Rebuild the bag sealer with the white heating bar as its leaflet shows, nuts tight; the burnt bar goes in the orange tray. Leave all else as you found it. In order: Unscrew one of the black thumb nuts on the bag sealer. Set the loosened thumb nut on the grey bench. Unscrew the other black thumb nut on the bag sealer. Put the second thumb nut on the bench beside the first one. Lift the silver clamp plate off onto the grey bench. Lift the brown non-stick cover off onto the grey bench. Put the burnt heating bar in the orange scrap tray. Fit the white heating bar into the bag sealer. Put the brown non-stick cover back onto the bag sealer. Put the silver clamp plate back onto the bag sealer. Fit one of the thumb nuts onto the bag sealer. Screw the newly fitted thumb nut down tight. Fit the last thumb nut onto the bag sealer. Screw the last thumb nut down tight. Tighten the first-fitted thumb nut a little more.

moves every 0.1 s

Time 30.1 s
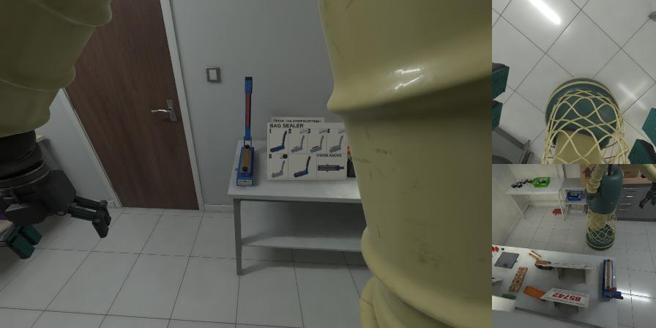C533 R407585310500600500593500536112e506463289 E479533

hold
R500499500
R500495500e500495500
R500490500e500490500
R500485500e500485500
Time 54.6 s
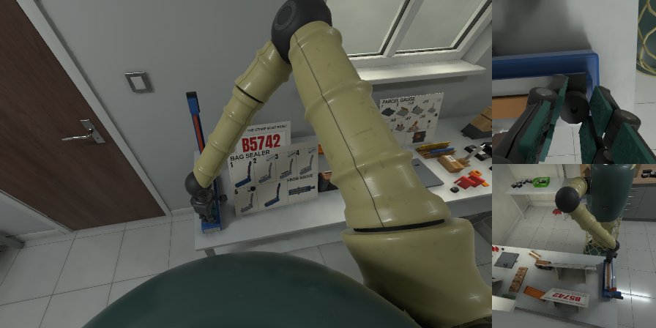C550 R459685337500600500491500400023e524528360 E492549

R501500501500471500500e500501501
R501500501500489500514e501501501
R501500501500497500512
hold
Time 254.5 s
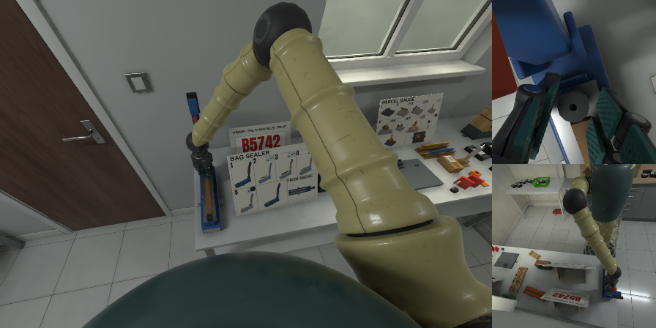C550 R448685396498599513594507467036e515531359 E492549

R500500500501446493500e524514512
R501501500501445493500e522514510
R500501500502447493500e519513508
R499500500502448494500e517512507
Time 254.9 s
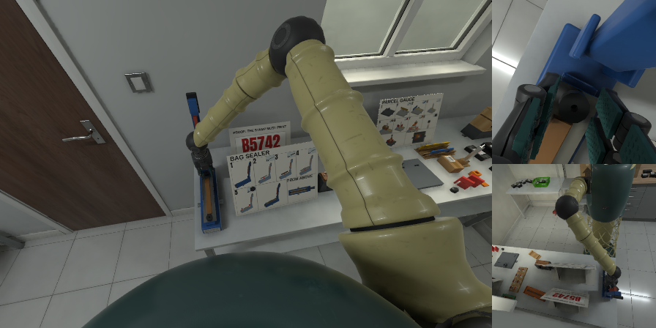C550 R448685396498599514589496546036e525537363 E492549

R499500500501448493500e516512507
R500499500501448493500e514511506
R500500500501449493500e513510505
R500500499501449493500e511510504
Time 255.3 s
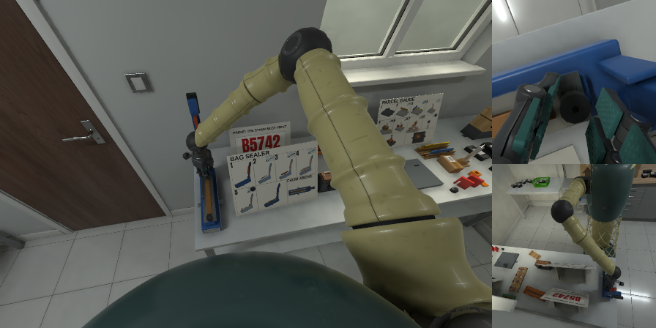C550 R448685396498599513530488595036e531542366 E492549

R499499499501448493500e510509503
R500500499501448494500e510509503
R500500500501449494500e515514505
R500500501502449494500e515514505
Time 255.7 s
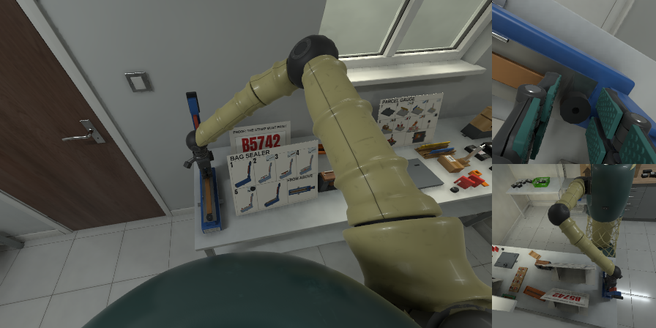C550 R448684396497599513462487592036e536546368 E492549

R500500500501459495500e508509503
R500500499501479497500e503503501
Re500501501
hold
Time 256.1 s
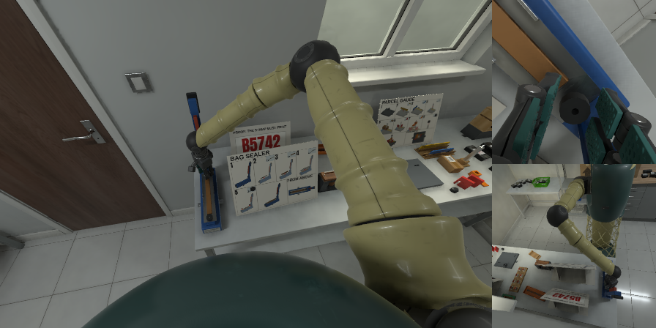C550 R448684396498599513431489571036e539549368 E492549

R500500501500501500484
hold
R500499500500500500500
R500500499500500500494
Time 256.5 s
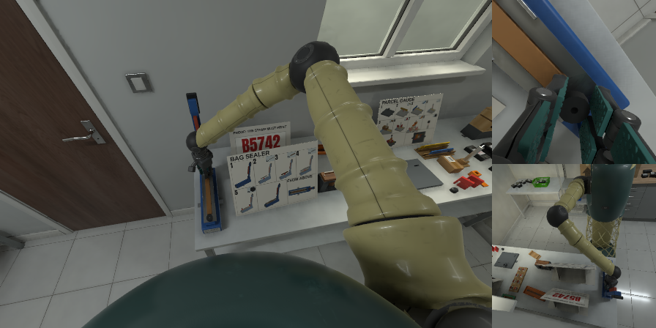C550 R448685396498599513431489572023e539550368 E492549

hold
hold
R500499499499522503500e490489496
R500499499499544506500e486485495
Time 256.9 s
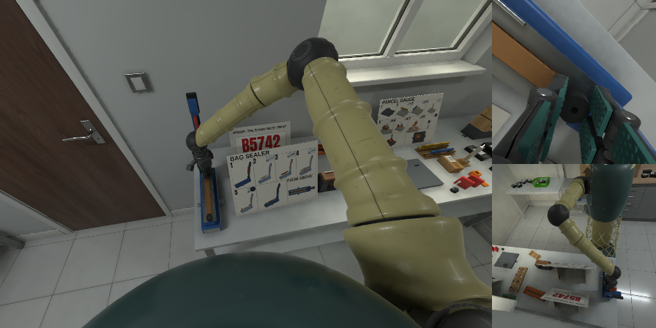C550 R448684396497599512449488585023e537547368 E492549

R500499499499552507500e489488496
R500499499499551507500e490490496
R500499499499552507500e490490496
R500500499499553507500e489490496
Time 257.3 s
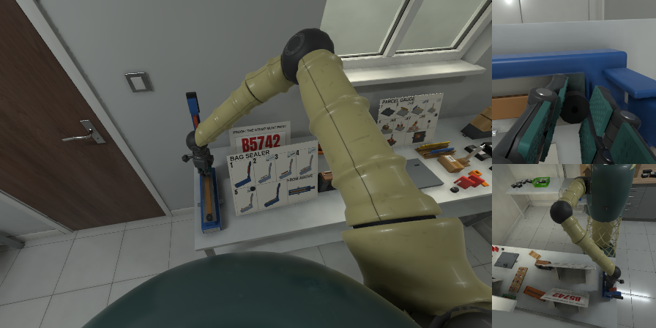C550 R448684396497599513525488596023e532543366 E492549

R500500499499552507500e487489495
R500500499499552507500e487489495
R500500499498552507500e486489494
R500500499498552507500e485489494
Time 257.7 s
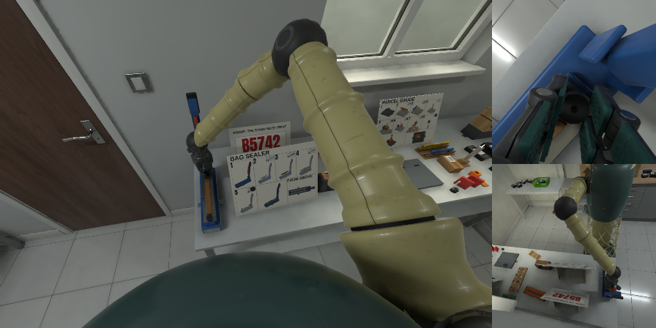C550 R448684396497599513587496550023e526538364 E492549

R500500499498553507500e484488493
R500499499498554507500e481487492
R500499499499554507500e480487490
R500499499499554507500e478486489
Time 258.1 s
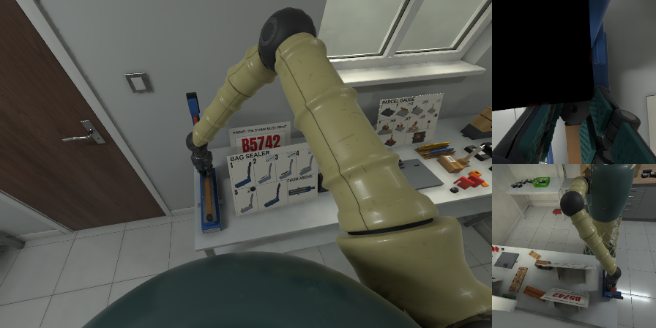C550 R448685396498599513598505481023e518533360 E492549

R500499499499554508500e476486488
R500499499499555508500e474485486
R500499499499555507500e472486484
R500499499499555507500e471487483
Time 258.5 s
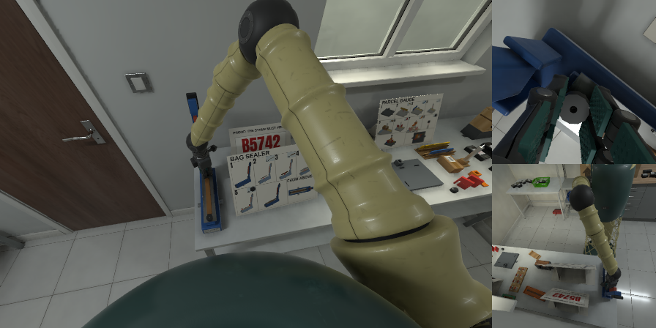C550 R448685396498599512542512410023e508528355 E492549

R501499499500542506500e477490486
R501498499501520503500
R501498499501505500515
R501498499500501500513
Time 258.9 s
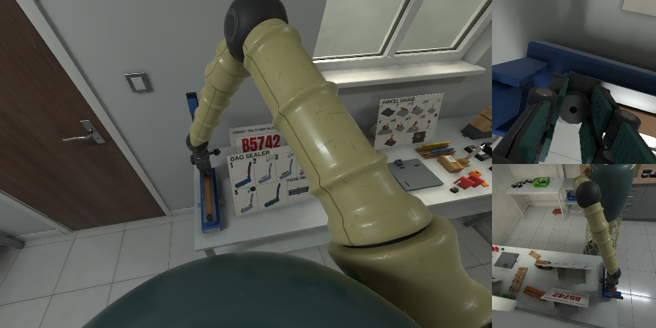C550 R448685396498599513515513402028e502526351 E492549

hold
hold
R499501500501487498500
R499500500501465495500e517507510
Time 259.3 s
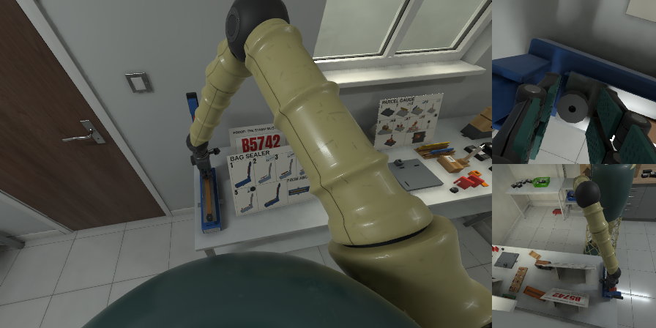C550 R448685396498599513529513405036e503526352 E492549

R500500500501450493500e528510515
R501500501501446493500e529512516
R500501500501445493500e527513515
R499500500501445493500e526513513
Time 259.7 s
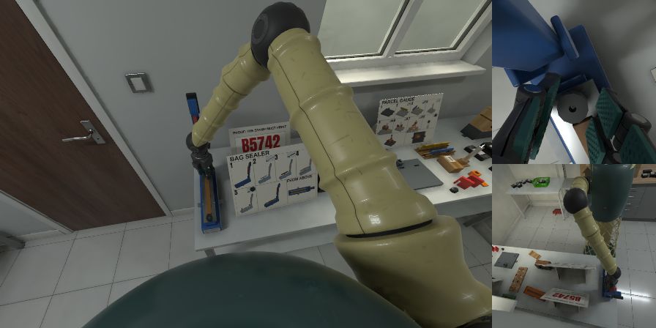C550 R448685396498599513590508457036e514531358 E492549

R499500499501446493500e525514512
R500499500502446493500e523514510
R501500500501446493500e521513509
R500500500501447493500e518513508
